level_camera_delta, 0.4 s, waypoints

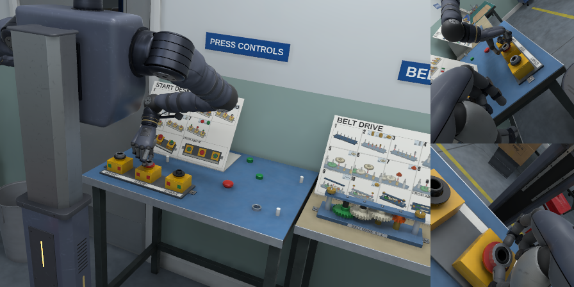R -191 639 1323, 0 100 0, -17 0 -98, 16, tips 17 25 107, 17 67 108, 7 45 63, -10 42 56, -22 42 51. L -525 530 1529, 22 97 -13, -83 26 49, 19, tips 15 -23 125, 15 -70 125, 6 -43 74, -10 -41 66, -22 -39 59. Camera 700, 3 38 93, 100 -8 0

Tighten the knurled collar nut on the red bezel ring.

R500501501500546500485t501508497i501491496m500500500r500501499l501499501 L500500500500500500501t500500500i500501500m500500500r500500499l500500499
